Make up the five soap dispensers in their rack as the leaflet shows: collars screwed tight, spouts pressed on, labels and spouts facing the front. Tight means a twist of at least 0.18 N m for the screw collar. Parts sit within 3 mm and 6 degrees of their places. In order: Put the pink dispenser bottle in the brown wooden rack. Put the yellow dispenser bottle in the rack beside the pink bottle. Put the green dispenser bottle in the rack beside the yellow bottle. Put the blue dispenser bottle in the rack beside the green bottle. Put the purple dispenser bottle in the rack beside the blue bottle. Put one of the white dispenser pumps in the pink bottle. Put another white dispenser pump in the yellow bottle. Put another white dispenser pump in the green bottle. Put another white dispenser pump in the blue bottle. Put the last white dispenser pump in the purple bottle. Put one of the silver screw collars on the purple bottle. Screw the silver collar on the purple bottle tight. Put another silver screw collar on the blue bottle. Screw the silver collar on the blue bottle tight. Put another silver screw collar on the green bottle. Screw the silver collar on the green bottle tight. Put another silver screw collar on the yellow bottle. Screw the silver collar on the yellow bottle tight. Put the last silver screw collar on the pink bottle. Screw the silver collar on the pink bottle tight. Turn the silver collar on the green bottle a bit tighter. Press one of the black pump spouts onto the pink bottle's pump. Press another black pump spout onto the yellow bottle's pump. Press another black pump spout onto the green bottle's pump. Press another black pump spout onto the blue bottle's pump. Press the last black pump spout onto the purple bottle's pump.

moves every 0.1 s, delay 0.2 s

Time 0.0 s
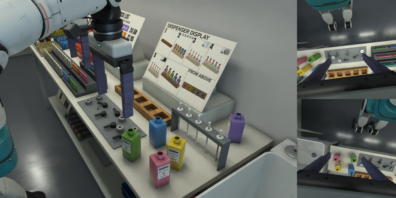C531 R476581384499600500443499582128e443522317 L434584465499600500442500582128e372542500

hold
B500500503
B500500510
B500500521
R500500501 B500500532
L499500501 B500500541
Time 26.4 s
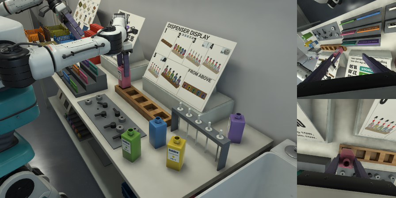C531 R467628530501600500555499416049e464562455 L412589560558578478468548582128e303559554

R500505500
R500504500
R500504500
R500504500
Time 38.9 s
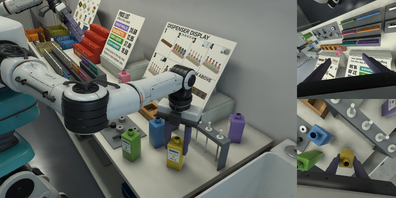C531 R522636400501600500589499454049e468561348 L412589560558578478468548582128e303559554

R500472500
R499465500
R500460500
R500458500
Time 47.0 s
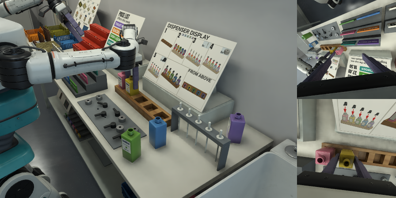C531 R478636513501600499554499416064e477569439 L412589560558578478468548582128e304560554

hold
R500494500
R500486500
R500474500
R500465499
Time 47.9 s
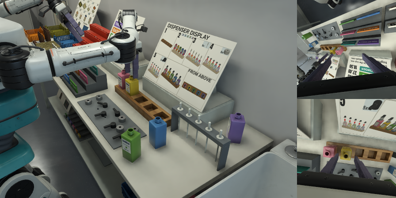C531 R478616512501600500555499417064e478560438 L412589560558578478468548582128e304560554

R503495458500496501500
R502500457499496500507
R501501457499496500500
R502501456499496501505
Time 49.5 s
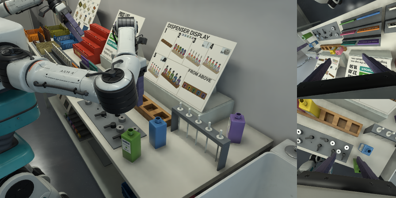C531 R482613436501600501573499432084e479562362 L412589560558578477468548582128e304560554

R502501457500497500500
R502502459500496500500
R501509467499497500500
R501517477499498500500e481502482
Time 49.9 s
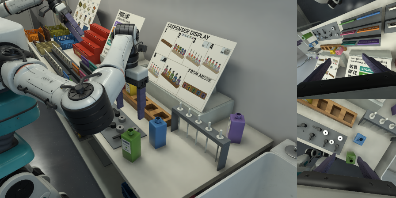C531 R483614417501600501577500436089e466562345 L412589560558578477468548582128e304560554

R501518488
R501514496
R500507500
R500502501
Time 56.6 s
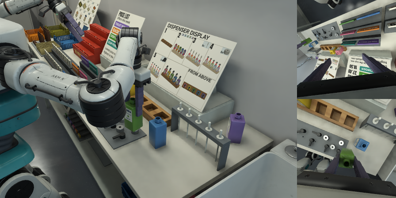C531 R485618433500600499572499431049e479563363 L412589560558578478468548582128e303560554

R503499538501504500500e514496535 Le500500499
R503500538501504499500e512494535
R503500537501504499500e510498535
R502500537500504500500e508500536
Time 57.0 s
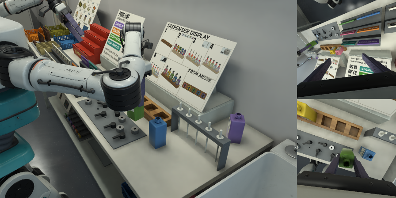C531 R486618452501600500567499426049e485563379 L412589560558578478467548582128e303560554

R502500537500504500500
R502501536501503499500
R502501536501503499500
R503500537501504500500
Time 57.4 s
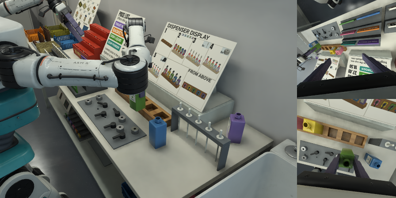C531 R487619467500600499563499423049e488563395 L412589560558578478467548582128e303560554

R503499537500504500500
R503499537500504499500
R503501537501504499500
R503505535501503499500
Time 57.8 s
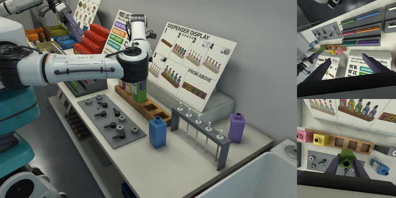C531 R488619483500600499559499419049e487563412 L412589560558578478467548582128e303560554

R502512524501502500500
R500518512
R500516503
R501510500
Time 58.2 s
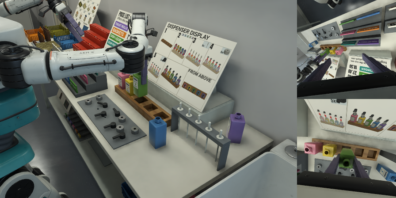C531 R489622496500600499555499417049e485565422 L412589560558578478467548582128e303560554

R500504500
hold
R500500500
hold
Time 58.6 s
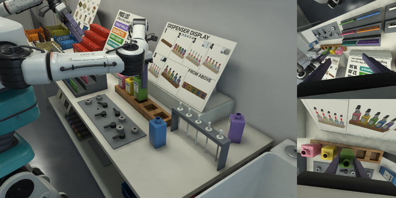C531 R489626496500600500555500417049e485566422 L412589560558578478468548582128e303560554

hold
R500501499500501499500
R501502499
R501504499
R501505499
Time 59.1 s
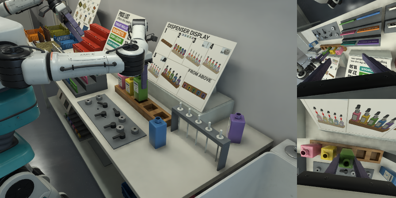C531 R489627496501600500555499416049e485566422 L412589560558578478468548582128e303560554

R500505500
R500504500
R500504500
R500505500
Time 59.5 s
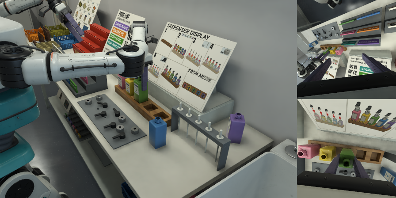C531 R489629496501600500555499416049e485567422 L412589560558578478468548582128e303560554

R500505500
R500505500
R500504500
R500504500
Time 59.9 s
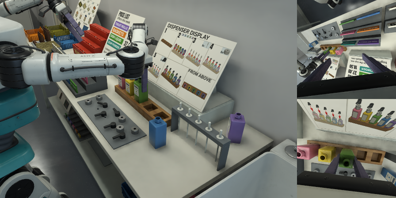C531 R489631496501600500555499416049e485568422 L412589560558578478468548582128e303560554

R500505500
R500505500
R500504500
R500504500
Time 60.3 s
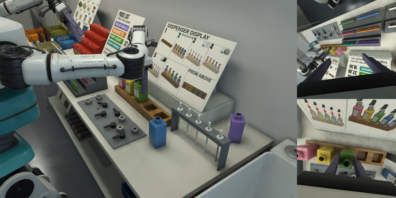C531 R489634496501600500555499416049e485569422 L412589560558578478468548582128e303560554

R500505500
R500504500
R500502500
R500502500
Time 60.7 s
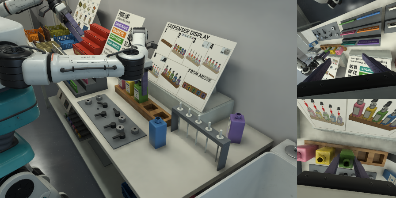C531 R489635496501600500555499416049e485570422 L412589560558578478468548582128e303560554

hold
R500502500
hold
R500502500
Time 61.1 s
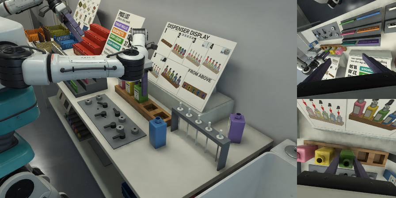C531 R489636496501600500555499416049e484570422 L412589560558578478468548582128e303560554

hold
R500503500
hold
hold
R500500500
hold
hold
hold
R500500500500500500515
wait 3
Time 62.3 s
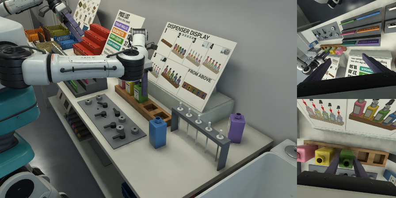C531 R489636496501600500555499416049e484570422 L412589560558578478468548582128e303560554

hold
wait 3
R500494500
R500486500
R500475499
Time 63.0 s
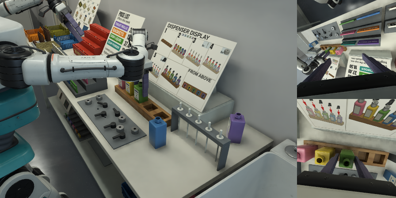C531 R489635496501600500555499416064e484570422 L412589560558578478468548582128e303560554

R500466499
R500460498
R501461495499500500503
R505471482
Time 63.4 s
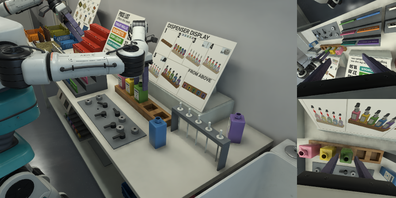C531 R489623496501600500555499416064e485564421 L412589560558578478468548582128e303560554

R509482469500501500507
R510492462
R510498460500501501505
R510501459
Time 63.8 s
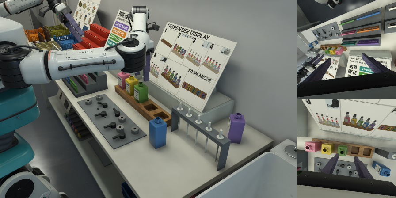C531 R493612484502600500554499416071e487561411 L412589559558578477468548582128e303560554

R511501459499500501504
R511501459499500500500
R511501459499501500503
R510500459
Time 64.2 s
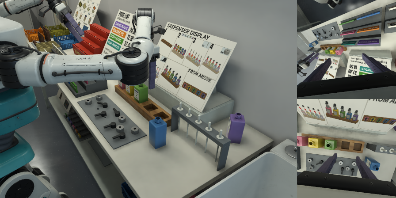C531 R497612468501600500553499415078e488562393 L412589560558578477468548582128e303560554

R510500459500501500504
R510501459
R510501459499500501503
R510501459499500501500
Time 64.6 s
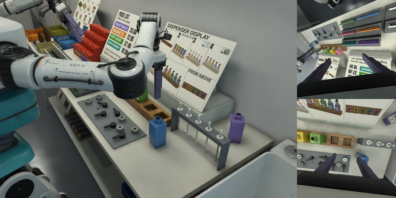C531 R501612449501600500552499415085e484562376 L412589560558578477468548582128e303560554

R510503461
R508511469500501500500
R506518479
R503518489
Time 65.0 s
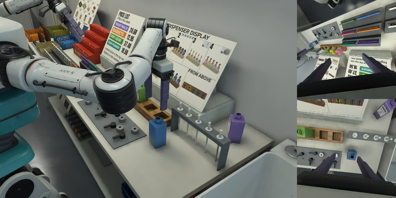C531 R506614432501600500552500415088e479562362 L412589560558578477468548582128e303560554

R501514497499500500505
R500508500
hold
hold
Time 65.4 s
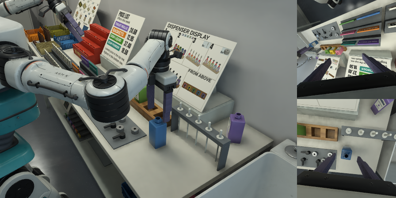C531 R507621428500600499552499414088e477563360 L412589560558578478468548582128e303560554

R500499500500500500505
R500500500500500500497
R500500500
hold
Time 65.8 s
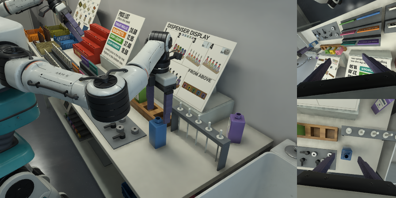C531 R507621428501600499552499414093e477563360 L412589560558578478468548582128e303560554

R500500500500500500507
hold
R500500500500500500497
R500502500
R500505500
R500506499
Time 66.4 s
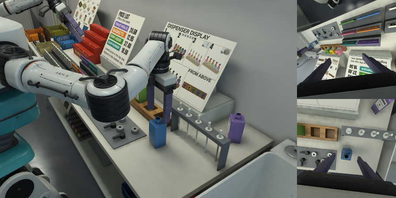C531 R507621428501600499552499414090e477563360 L412589560558578478468548582128e303560554

R500505500
R500505500
R499506500
R499506500501501500503
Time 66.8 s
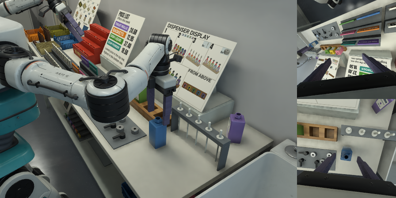C531 R507624428501600499552499414087e477563360 L412589560558578478468548582128e303560554

R500505500
R500505500500500500500
R500506500
R500506500500500500503
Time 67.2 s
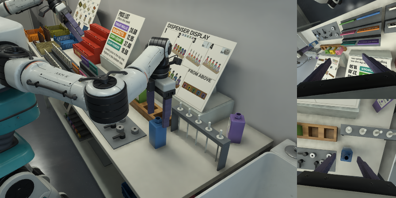C531 R507626428501600500551500414087e477564359 L412589560558578478468548582128e303560554

R500505500500500500494
R500505500
R500506500500500500492
R500506500
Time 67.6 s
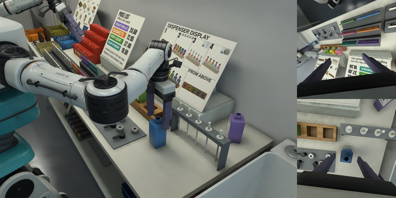C531 R507628427501600500551499414090e477564359 L412589560558578478468548582128e303560554

R500505500
R500505500
R500506500
R500506500
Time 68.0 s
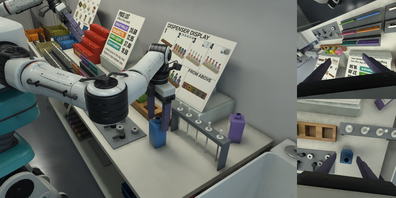C531 R507631427500600500551499414082e477564359 L412589560558578478468548582128e303560554

R500505500
R500505500
R500506500500500500503
R500506500
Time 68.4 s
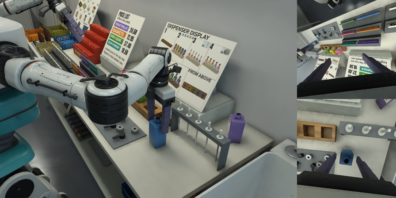C531 R507634427501600500551499414082e477564359 L412589560558578478468548582128e303560554

R499506500
R499505500501501500495
R500505500
R500504500500500500500
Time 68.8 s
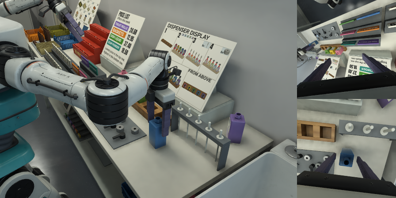C531 R506636427500600500551499414085e477565359 L412589560558578478468548582128e303560554

hold
hold
hold
hold
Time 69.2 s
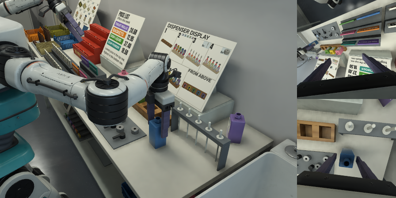C531 R506637428500600500550500414080e477565359 L412589560558578478468548582128e303560554

R500500500500500500460
R500500500500500500460
R500500500500500500460
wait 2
R500500500500500500460
R500500500500500500490
R500500500500500500490
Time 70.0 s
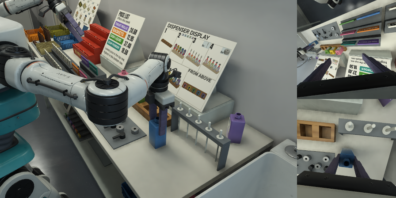C531 R506637428500600500550500414050e477565359 L412589560558578478468548582128e303560554

R500500500500500500490
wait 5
R500494500
R501487500
R500479500
R500474501500499500500
R499469504500495500500
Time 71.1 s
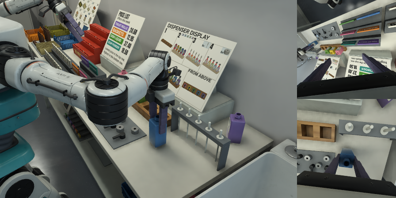C531 R507633427501600500550500414050e477564359 L412589560558578478468548582128e303560554

R498469508500491500500
R497478513499487500500
R497488515499484500500e507497513 Le500500499
R497494516500482500500
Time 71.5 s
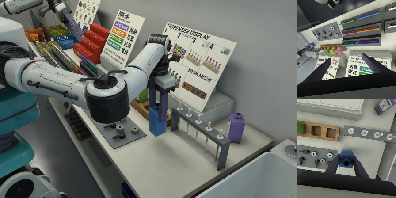C531 R506620431501600500561499421050e478563362 L412589560558578478468548582128e303560554

R496497515500482500500
R496499515500483500500
R497499516500483500500
R497499516500483500500
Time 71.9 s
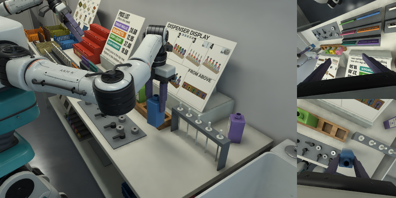C531 R504618437501600500579499438050e481563368 L412589560558578478468548582128e303560554

R497499516501483500500
R497499516501483500500
R497499517500483500500
R497499517500483500500e506498515
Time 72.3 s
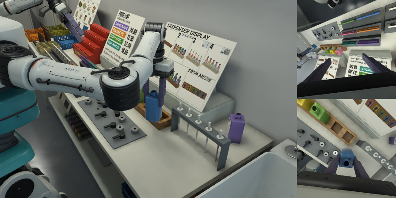C531 R503618444501600500592500461050e484564374 L412589560558578478467548582128e303560554

R497499517500483500500e504497515
R498500518500483499500e505498516
R498501519500483499500
R498500520500482500500
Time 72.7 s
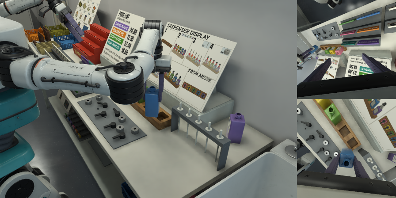C531 R502617452501600500599499487050e486563381 L412589560558578478468548582128e303560554

R498499520501482500500
R498500522501483500500
R499501523500483500500
R500501525500483500500
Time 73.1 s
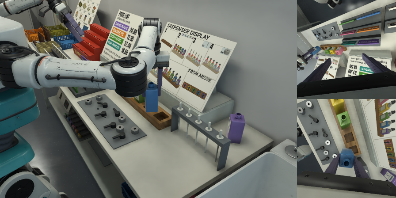C531 R501617461501600501599499514050e487563389 L412589560558578478467548582128e304560554

R500501526500483500500
R500503525500483499500
R500506524500484499500
R500512518501488500500
